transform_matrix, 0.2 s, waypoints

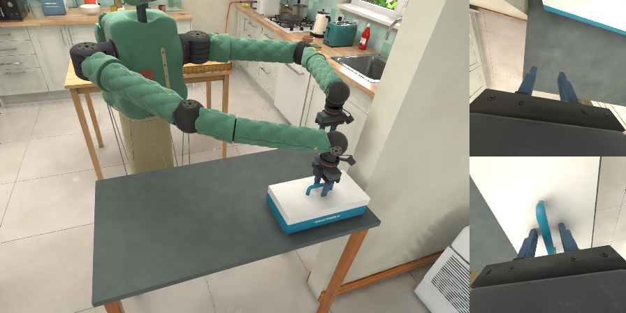R 905 357 105, 0 -1 -100, 98 -21 0, 42. L 736 528 184, 0 0 -100, -21 -98 0, 42. Base. Camera 1418 -381 876, -66 44 -61, 52 85 4
right matrix: 0.211 0.977 -0.001 0.905 0.977 -0.211 -0.007 0.357 -0.007 0.000 -1.000 0.105; gripper: 0.042
left matrix: 0.977 -0.212 -0.002 0.736 -0.212 -0.977 -0.002 0.528 -0.002 0.002 -1.000 0.184; gripper: 0.042
base: 0.000 0.000 0.000

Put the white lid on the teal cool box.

right matrix: 0.211 0.978 -0.001 0.905 0.978 -0.211 -0.006 0.357 -0.006 0.001 -1.000 0.130
left matrix: 0.977 -0.212 -0.001 0.736 -0.212 -0.977 -0.001 0.528 -0.001 0.002 -1.000 0.184
